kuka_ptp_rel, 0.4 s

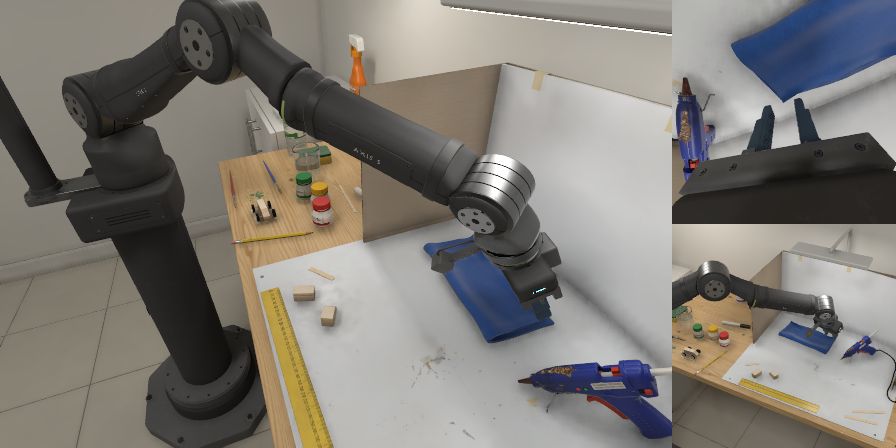R joints 52 76 31 25 55 -48, 601 -623 55, 47 -6 -88, 25 97 7, 31. Camera 229 -895 472, 23 79 -57, 94 -33 -6

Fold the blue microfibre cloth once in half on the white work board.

PTP_REL {A1 -0.34, A2 4.26, A3 -4.71, A4 -0.20, A5 0.85, A6 0.80}
